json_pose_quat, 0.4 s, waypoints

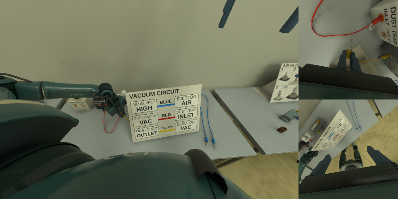R 451 -69 562, 0 0 -100, 0 -100 0, 110. L 369 333 94, 13 -11 -98, 95 -27 16, 13. Base. Head 24 46. Camera 103 33 603, 64 28 -72, 40 -92 0
{"right": {"position": [0.451, -0.069, 0.562], "rotation": [0.000, 1.000, 0.000, 0.000], "gripper": 0.110}, "left": {"position": [0.369, 0.333, 0.094], "rotation": [0.086, 0.795, 0.600, 0.018], "gripper": 0.013}, "base": [0.000, 0.000, 0.000], "head": [0.415, 0.799]}

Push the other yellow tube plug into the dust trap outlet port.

{"left": {"position": [0.416, 0.327, 0.067], "rotation": [0.114, 0.821, 0.559, 0.015], "gripper": 0.000}, "head": [0.414, 0.797]}
